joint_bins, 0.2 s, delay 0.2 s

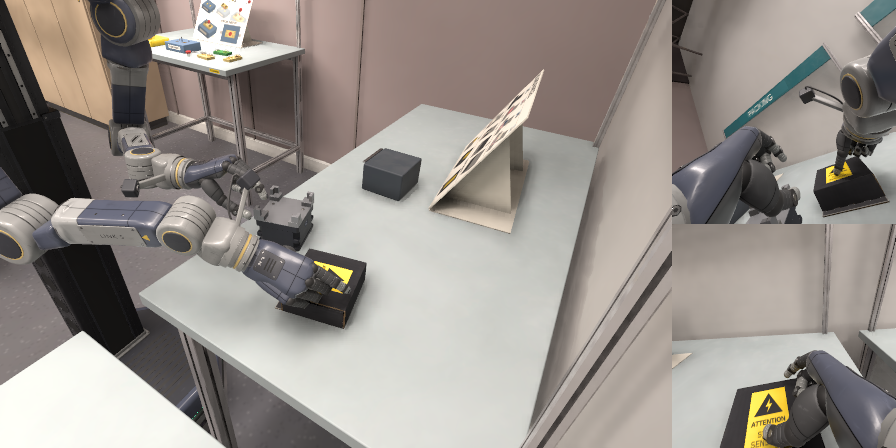R joints -19 33 -1 64 10 -36 43, 666 55 66, 27 67 -70, 96 -25 13, 48, tips 15 4 124, 15 90 125, 6 43 74, -10 40 66, -21 39 60. L joints 21 -15 -53 106 83 45 -88, 483 96 130, 81 12 -58, -53 -29 -80, 24, tips 15 -19 125, 15 -74 126, 7 -43 74, -10 -40 66, -21 -39 60. Torso joints 611. Base. Camera 914 -360 527, -40 71 -58, 86 50 3

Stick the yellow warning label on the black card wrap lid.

128 128 128 129 128 127 128 129 128 127 128 128 128 128 128 128 128 128 128 128 128 128 128 128 128 128 128 128 128 128 65 128 128 128 128 128 128 128 128 128 128 128 128 128 128 128 128 128 128 128
